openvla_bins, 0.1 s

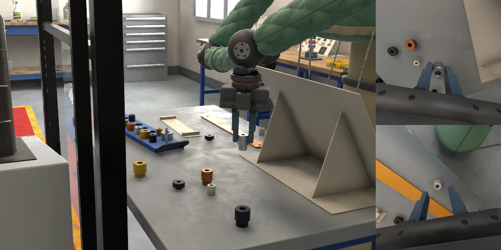R 252 -38 1595, -1 96 27, 98 7 -21, 40. L 131 29 1132, -1 96 27, 97 7 -21, 25. Base. Camera 462, 1 -96 -27

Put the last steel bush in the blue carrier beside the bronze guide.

128 128 128 128 128 128 92 117 124 144 128 128 128 31 128 128 128
